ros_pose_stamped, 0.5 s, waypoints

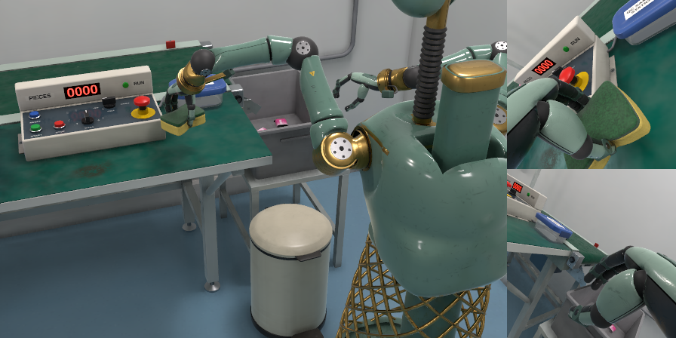R 397 21 806, 24 50 -83, 80 38 46, 34, tips 13 16 104, 18 63 105, 3 62 105. L 377 449 840, 0 1 -100, -87 -50 -1, 38, tips 12 -12 105, 18 -62 105, 4 -63 106. Camera -1013 708 1602, 80 -25 -54, -30 -95 -1
right_pose: {position: {x: 0.3975, y: 0.0209, z: 0.8060}, orientation: {x: -0.478, y: -0.829, z: -0.289, w: 0.020}}
right_gripper: {position: 0.0336}
right_thumb: {thumb_x: 0.0128, thumb_y: 0.0163, thumb_z: 0.1044}
right_index: {index_x: 0.0177, index_y: 0.0626, index_z: 0.1052}
right_middle: {middle_x: 0.0034, middle_y: 0.0624, middle_z: 0.1052}
left_pose: {position: {x: 0.3771, y: 0.4485, z: 0.8404}, orientation: {x: -0.866, y: 0.500, z: 0.000, w: 0.003}}
left_gripper: {position: 0.0380}
left_thumb: {thumb_x: 0.0124, thumb_y: -0.0121, thumb_z: 0.1051}
left_index: {index_x: 0.0179, index_y: -0.0623, index_z: 0.1054}
left_middle: {middle_x: 0.0037, middle_y: -0.0631, middle_z: 0.1056}

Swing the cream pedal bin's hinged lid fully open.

right_pose: {position: {x: 0.3951, y: 0.0263, z: 0.7670}, orientation: {x: -0.418, y: -0.838, z: -0.349, w: 0.016}}
right_gripper: {position: 0.0341}
right_thumb: {thumb_x: 0.0130, thumb_y: 0.0159, thumb_z: 0.1044}
right_index: {index_x: 0.0177, index_y: 0.0627, index_z: 0.1049}
right_middle: {middle_x: 0.0034, middle_y: 0.0626, middle_z: 0.1052}
left_pose: {position: {x: 0.3397, y: 0.4461, z: 0.8435}, orientation: {x: -0.860, y: 0.510, z: -0.014, w: -0.023}}
left_gripper: {position: 0.0237}
left_thumb: {thumb_x: 0.0130, thumb_y: -0.0205, thumb_z: 0.1046}
left_index: {index_x: 0.0179, index_y: -0.0593, index_z: 0.1054}
left_middle: {middle_x: 0.0037, middle_y: -0.0591, middle_z: 0.1047}
